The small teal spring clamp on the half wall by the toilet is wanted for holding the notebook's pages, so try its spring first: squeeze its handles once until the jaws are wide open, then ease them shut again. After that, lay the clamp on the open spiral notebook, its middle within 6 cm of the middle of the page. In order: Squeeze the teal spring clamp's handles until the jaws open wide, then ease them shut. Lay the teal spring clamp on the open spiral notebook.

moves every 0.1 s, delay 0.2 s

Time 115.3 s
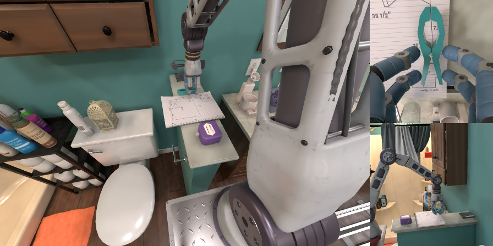C549 R508588384500600501480499598028t518479647i518522646m482523647r482478647e531477303

R504516481
R502516490r500503499
R501513497
R500508499
R500505500
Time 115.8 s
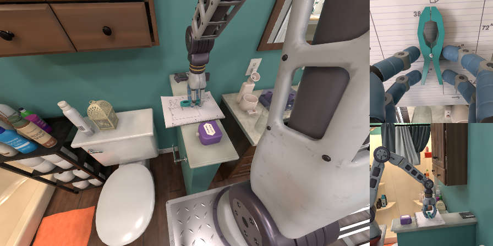C549 R512594368500600500480500598028t518479646i518522646m482523647r482478647e533474296

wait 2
Rt500501500i500498500m500499500r500501500
Rt500499500i500499500m500499500r500500501
Ri500501500m500501500r500499500
Rt500499500
Rt500499500i500502500m500502500r500499499
Rt500499500i500502500r500498500
Rt500497500i500503500m500503500r500497500
Rt500497500r500497500
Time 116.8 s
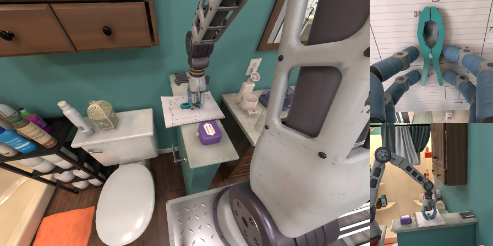C549 R512597368500600500480500598032t518477646i518524647m482524647r482476646e533474297

hold
hold
R500496500t500497500i500503500m500503500r500497500
R500489500t500493500i500506500m500506500r500494500
R500478500t500493500i500507500m500507500r500493500
R500467500
